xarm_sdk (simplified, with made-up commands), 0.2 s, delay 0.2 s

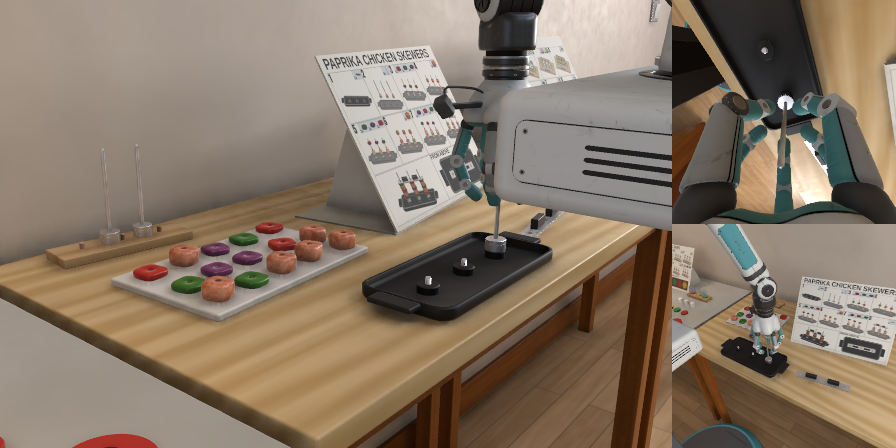R 361 -199 100, -4 3 -100, 24 -97 -3, 45, tips 0 -30 147, 29 -10 147, 18 25 147, -18 25 146, -29 -9 146. Base. Camera -70 669 334, 61 -74 -29, -77 -64 0
arm.set_servo_cartesian([360.9, -199.4, 99.6, -178.0, 1.8, 13.9])
arm.set_gripper_position(240)
arm.move_thumb(0.0, -30.3, 146.7)
arm.move_index(29.0, -9.6, 146.6)
arm.move_middle(17.7, 24.6, 146.7)
arm.move_ring(-17.8, 24.6, 146.4)
arm.move_little(-29.2, -9.3, 146.3)
base.move(0.0, 0.0, 0.0)

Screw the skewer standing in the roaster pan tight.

arm.set_servo_cartesian([362.0, -200.2, 80.0, -166.3, 9.7, 21.6])
arm.set_gripper_position(242)
arm.move_thumb(0.0, -30.4, 146.1)
arm.move_index(28.7, -9.4, 146.6)
arm.move_middle(17.8, 24.2, 146.5)
arm.move_ring(-17.9, 25.2, 146.2)
arm.move_little(-29.6, -9.8, 146.3)
